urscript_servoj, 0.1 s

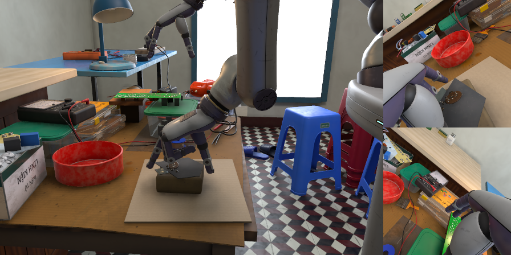R joints 9 30 113 -107 11 88, 600 -295 872, 0 0 -100, 100 0 0, 106, tips 16 -12 136, 28 115 137, 6 116 138, -18 116 134. L joints -8 66 119 -151 48 160, 537 32 649, 5 -7 -100, -99 -10 -4, 76, tips 14 17 134, 29 -120 136, 6 -32 78, -11 -28 70. Camera 452 713 960, 8 -95 -30, -100 -8 0
servoj([0.1589, 0.5285, 1.9643, -1.8712, 0.1844, 1.5343]) # right
rq_move(0) # right
set_thumb([0.016, -0.012, 0.136]) # right
set_index([0.028, 0.115, 0.137]) # right
set_middle([0.006, 0.116, 0.138]) # right
set_ring([-0.018, 0.116, 0.134]) # right
servoj([-0.1417, 1.1555, 2.0690, -2.6362, 0.8381, 2.7941]) # left
rq_move(70) # left
set_thumb([0.014, 0.017, 0.134]) # left
set_index([0.029, -0.120, 0.136]) # left
set_middle([0.006, -0.032, 0.078]) # left
set_ring([-0.011, -0.028, 0.070]) # left

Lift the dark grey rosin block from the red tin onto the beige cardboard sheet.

servoj([-0.1724, 1.0776, 2.1019, -2.5849, 0.7984, 2.7652]) # left
set_middle([0.005, -0.032, 0.078]) # left
